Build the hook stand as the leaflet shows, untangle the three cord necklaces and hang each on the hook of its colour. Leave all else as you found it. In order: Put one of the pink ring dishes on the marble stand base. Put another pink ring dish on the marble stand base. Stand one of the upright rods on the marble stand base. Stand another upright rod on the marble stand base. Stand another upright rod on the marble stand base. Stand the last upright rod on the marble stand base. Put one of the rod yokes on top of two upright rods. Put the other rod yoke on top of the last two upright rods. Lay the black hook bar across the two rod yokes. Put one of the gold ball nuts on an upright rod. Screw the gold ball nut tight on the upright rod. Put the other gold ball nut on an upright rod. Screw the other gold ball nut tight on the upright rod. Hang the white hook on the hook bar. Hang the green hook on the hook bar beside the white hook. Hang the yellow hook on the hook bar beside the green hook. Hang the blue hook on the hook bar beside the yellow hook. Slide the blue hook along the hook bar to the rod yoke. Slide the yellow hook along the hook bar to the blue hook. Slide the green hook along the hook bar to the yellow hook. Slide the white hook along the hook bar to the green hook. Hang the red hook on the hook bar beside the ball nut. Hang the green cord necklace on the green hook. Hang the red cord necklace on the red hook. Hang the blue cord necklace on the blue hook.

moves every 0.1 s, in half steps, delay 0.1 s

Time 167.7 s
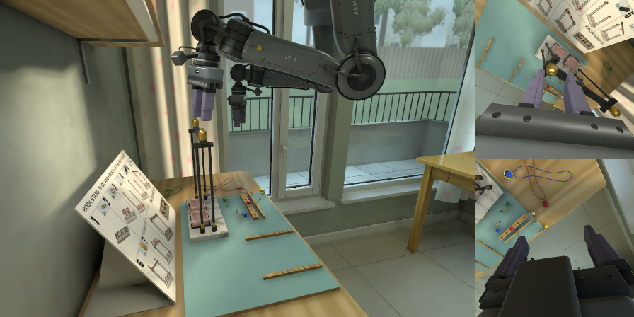C518 R502544520500600500524500597094e592499514 L476520415484599504435487575034e567498393

hold
hold
B500500501
B497503507
B492507519
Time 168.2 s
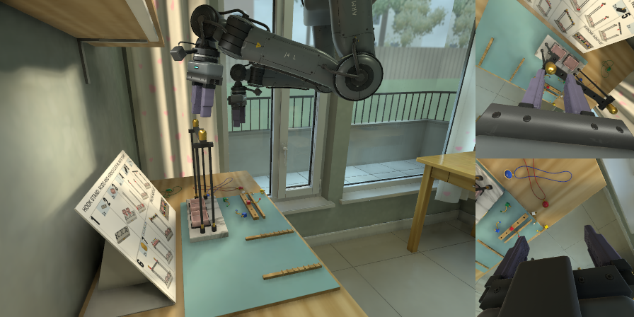C518 R502544519500600500523500597094e592499513 L476520414484599504434487574034e568498393

B486512532
B480517544
B475521555
B472524564
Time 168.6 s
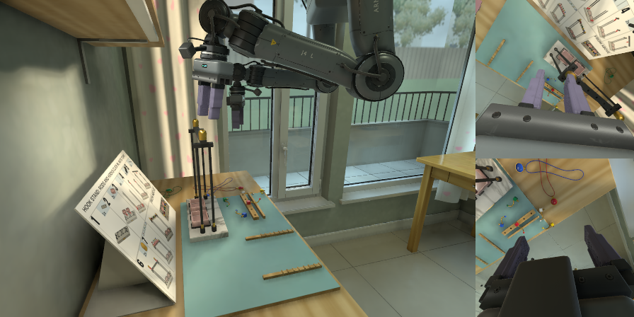C518 R500544500500600500511500599094e590499507 L489520393484599501425487565034e582498384

B470525570
B468526573
B467527573
B468526571
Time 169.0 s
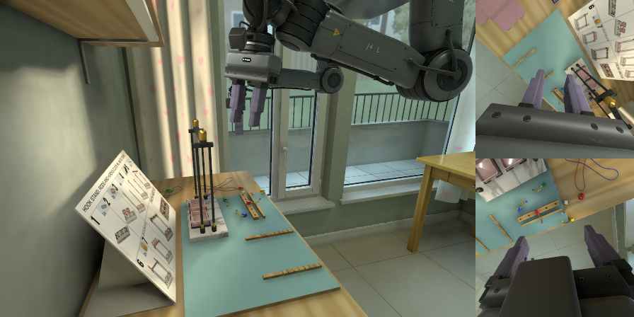C518 R503545469500600500489500599094e590499495 L516520361484599498413487547034e608498374

B470524567
B473522561
B477519552
B482515541
